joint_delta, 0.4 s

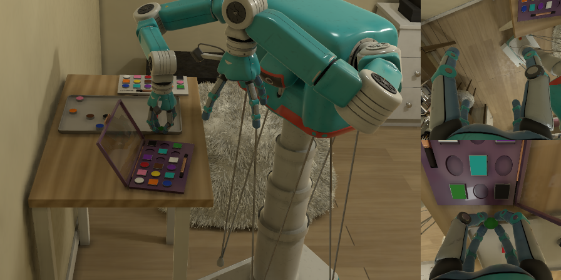R joints 49 57 -63 124 67 -88 157, 344 -229 42, 0 0 -100, 12 -99 0, 22, tips 0 -17 123, 17 0 123, 0 18 123, -18 0 123. L joints 86 59 -46 101 -76 115 -26, 432 242 359, 0 0 -100, 0 -100 0, 126, tips 0 73 123, 73 0 123, 0 -73 123, -73 0 123. Torso joints 455. Base. Camera 1069 1075 911, -49 -70 -52, -84 54 6

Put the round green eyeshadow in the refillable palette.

R577329482341494468511485t500504498i496500498m500495498r505500498 L500500500500501500500500 B500500500
